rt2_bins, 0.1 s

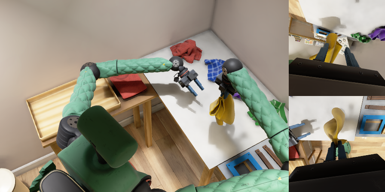R 736 -116 365, 0 -1 -100, -10 -99 1, 8. L 799 62 173, -4 -88 -48, 100 -4 0, 49. Base. Camera -148 -445 1620, 40 41 -82, 67 -74 -4

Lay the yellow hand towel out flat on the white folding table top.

0 127 128 127 128 128 113 237 126 127 130 127 128 127 141 128 128 128
